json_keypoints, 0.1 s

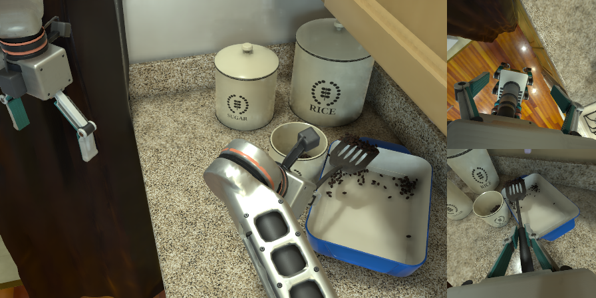R 598 -423 147, 69 -13 -71, -18 -98 0, 18. L 418 -31 233, 0 0 -100, 0 -100 0, 144. Camera 40 -581 766, 64 37 -67, 50 -86 0
{"right": {"points": [515.1, -407.4, 231.8, 601.8, -404.2, 146.9, 595.0, -441.2, 146.9]}, "left": {"points": [418.1, -30.7, 353.0, 418.1, -112.7, 233.0, 417.7, 51.2, 232.9]}}

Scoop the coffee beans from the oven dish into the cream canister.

{"right": {"points": [505.1, -352.1, 239.4, 589.1, -363.0, 153.8, 584.3, -382.5, 153.9]}, "left": {"points": [417.8, -30.5, 353.3, 417.9, -112.7, 233.4, 417.5, 51.3, 233.2]}}
